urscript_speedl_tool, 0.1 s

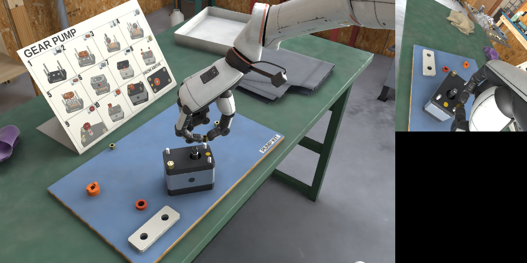R 13 590 670, -1 100 0, -97 -1 -25, 0, tips 25 51 154, 26 81 156, 9 64 90, -15 60 80, -31 59 72. Base. Camera 708, 0 64 77, 100 0 0

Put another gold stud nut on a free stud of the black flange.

speedl(in_tool([-0.002, 0.001, 0.021, -0.08, -0.02, 0.00]), a=5)
rq_move(255)
set_thumb([0.000, 0.000, 0.000])
set_index([0.000, 0.000, 0.000])
set_middle([0.000, 0.000, 0.000])
set_ring([0.000, 0.000, 0.000])
set_little([0.000, 0.000, 0.000])
set_base([0.000, 0.000, 0.00])
